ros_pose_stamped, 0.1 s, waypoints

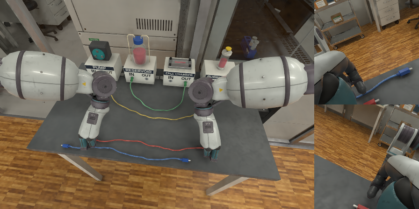R 426 -173 23, 1 -20 -98, -100 -4 0, 13, tips 24 35 133, 26 82 135, 9 55 93. L 409 312 25, 0 21 -98, 100 2 0, 13, tips 24 -35 133, 26 -82 135, 9 -55 93. Base. Head 7 53. Camera 165 9 628, 60 7 -80, 12 -99 0
right_pose: {position: {x: 0.4261, y: -0.1731, z: 0.0234}, orientation: {x: 0.718, y: -0.689, z: 0.074, w: 0.071}}
right_gripper: {position: 0.0131}
right_thumb: {thumb_x: 0.0238, thumb_y: 0.0348, thumb_z: 0.1335}
right_index: {index_x: 0.0257, index_y: 0.0820, index_z: 0.1350}
right_middle: {middle_x: 0.0090, middle_y: 0.0545, middle_z: 0.0929}
left_pose: {position: {x: 0.4090, y: 0.3117, z: 0.0252}, orientation: {x: -0.697, y: -0.709, z: -0.076, w: 0.076}}
left_gripper: {position: 0.0131}
left_thumb: {thumb_x: 0.0240, thumb_y: -0.0348, thumb_z: 0.1331}
left_index: {index_x: 0.0258, index_y: -0.0819, index_z: 0.1353}
left_middle: {middle_x: 0.0087, middle_y: -0.0546, middle_z: 0.0925}
base: {forward: 0.0000, left: 0.0000, turn_left: 0.000}
head: {pan: 0.122, tilt: 0.926}

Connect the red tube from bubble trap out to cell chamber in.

right_pose: {position: {x: 0.4253, y: -0.1731, z: 0.0216}, orientation: {x: 0.719, y: -0.688, z: 0.073, w: 0.070}}
right_gripper: {position: 0.0128}
right_thumb: {thumb_x: 0.0238, thumb_y: 0.0346, thumb_z: 0.1335}
right_index: {index_x: 0.0255, index_y: 0.0820, index_z: 0.1349}
right_middle: {middle_x: 0.0090, middle_y: 0.0545, middle_z: 0.0930}
left_pose: {position: {x: 0.4070, y: 0.3125, z: 0.0229}, orientation: {x: -0.699, y: -0.707, z: -0.074, w: 0.076}}
left_gripper: {position: 0.0132}
left_thumb: {thumb_x: 0.0237, thumb_y: -0.0346, thumb_z: 0.1331}
left_index: {index_x: 0.0252, index_y: -0.0818, index_z: 0.1352}
left_middle: {middle_x: 0.0088, middle_y: -0.0547, middle_z: 0.0926}
base: {forward: -0.0003, left: -0.0002, turn_left: 0.000}
head: {pan: 0.132, tilt: 0.921}
